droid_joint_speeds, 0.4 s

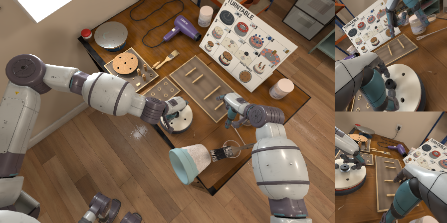R joints 131 51 -98 82 113 -52 -16, 865 -249 867, -12 12 -98, 74 68 0, 85, tips 21 -14 152, 21 130 153, 9 54 93. L joints 132 29 -103 108 56 -64 75, 760 -57 816, -1 -1 -100, -97 26 1, 23, tips 24 -28 133, 25 -88 135, 9 -54 92. Torso joints 284. Base. Camera 481 -184 1695, 29 18 -94, 51 -86 -1

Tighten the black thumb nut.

[0.00, 0.00, 0.00, 0.00, 0.00, 0.00, 0.00, 0.29, 0.000, 0.000, 0.000, 0.000, 0.000, 0.000, 0.000, 0.000, 0.000, -0.06, -0.36, 0.08, -0.21, 0.13, -1.09, 1.41, 0.81, 0.000, 0.000, 0.000, 0.000, 0.000, 0.000, 0.000, 0.000, 0.000, 0.002, 0.000, 0.000, 0.000]
